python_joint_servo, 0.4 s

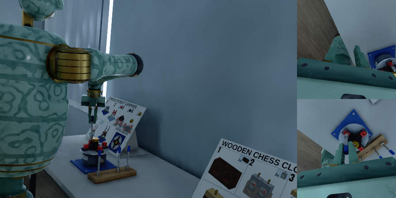R joints 98 3 -107 84 121 -88 66, 443 34 207, 0 -1 -100, 63 -78 1, 11. L joints 81 68 -90 122 109 -98 -60, 378 303 196, 0 0 -100, 57 -82 0, 42. Torso joints 385. Base. Camera -598 -941 528, 83 54 -13, 55 -83 10
right.servo_j([1.716, 0.052, -1.875, 1.461, 2.118, -1.535, 1.158])
right.gripper.move(0.011)
left.servo_j([1.420, 1.183, -1.578, 2.133, 1.896, -1.717, -1.048])
left.gripper.move(0.042)
torso.move(0.385)
base.move(0.000, 0.000, 0.000)

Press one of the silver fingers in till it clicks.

right.servo_j([1.698, 0.050, -1.883, 1.456, 2.096, -1.522, 1.156])
right.gripper.move(0.000)
